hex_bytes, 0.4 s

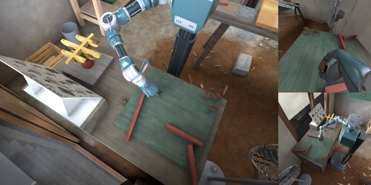R 97 802 437, 29 92 28, 69 0 -72, 29, tips 15 24 124, 23 68 125, 6 68 125, -10 40 59, -21 40 54. Base. Camera 1707, 0 88 47, 100 0 0

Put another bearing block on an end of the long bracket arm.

8327F77D5805457802D968008008008008008008008008007FB80A7EE7FC80E7E2800800800
